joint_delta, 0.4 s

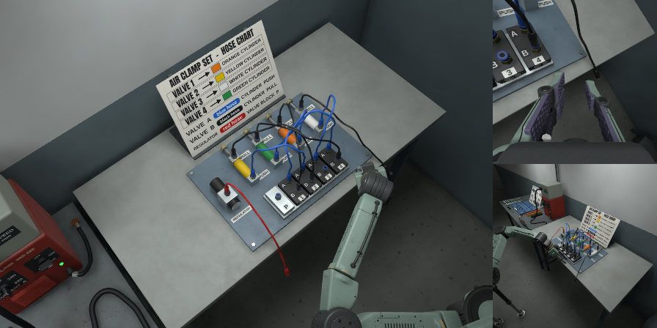R joints -81 102 77 124 -98 -56 -41, 724 29 967, 53 -33 -78, -20 -94 26, 31. Torso joints 621. Base. Camera 185 543 2236, 48 -12 -87, -32 -95 -5

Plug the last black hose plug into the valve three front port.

R594550527466432453339500
